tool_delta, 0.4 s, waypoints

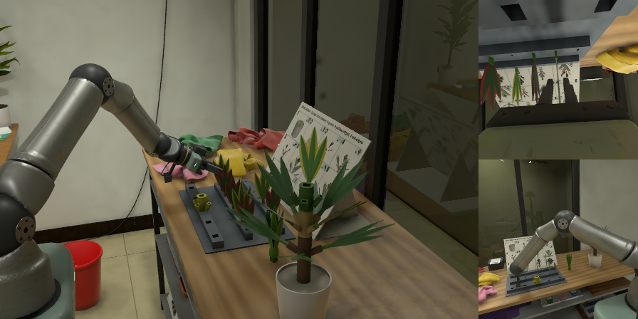R -67 609 1455, 83 50 25, -29 0 96, 20. Base. Camera 703, -1 37 93, 100 2 0

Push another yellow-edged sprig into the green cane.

R500500500500500500480 B500500500
